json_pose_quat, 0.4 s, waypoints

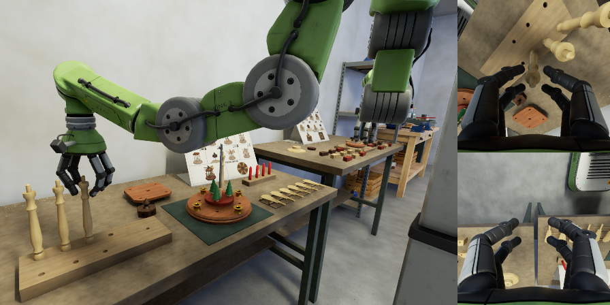R 242 -630 1020, 0 0 -100, 0 100 0, 46, tips 18 -31 147, 18 31 146, -18 31 146, -18 -31 146. L 529 402 930, 0 -1 -100, 71 71 -1, 29, tips 18 22 146, 18 -23 147, -18 -22 146, -18 22 146. Base. Camera -99 512 1160, 71 -66 -22, -67 -74 5
{"right": {"position": [0.242, -0.630, 1.020], "rotation": [0.001, 0.000, -1.000, -0.001], "gripper": 0.046, "thumb": [0.018, -0.031, 0.147], "index": [0.018, 0.031, 0.146], "middle": [-0.018, 0.031, 0.146], "ring": [-0.018, -0.031, 0.146]}, "left": {"position": [0.529, 0.402, 0.930], "rotation": [0.000, 0.384, 0.924, -0.005], "gripper": 0.029, "thumb": [0.018, 0.022, 0.146], "index": [0.018, -0.023, 0.147], "middle": [-0.018, -0.022, 0.146], "ring": [-0.018, 0.022, 0.146]}, "base": [0.000, 0.000, 0.000]}

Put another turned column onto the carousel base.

{"right": {"gripper": 0.047, "thumb": [0.018, -0.032, 0.147]}, "left": {"position": [0.529, 0.401, 0.929], "rotation": [0.001, 0.384, 0.924, -0.004], "gripper": 0.019, "thumb": [0.018, 0.015, 0.146], "index": [0.018, -0.015, 0.147], "middle": [-0.018, -0.015, 0.146], "ring": [-0.018, 0.015, 0.146]}}
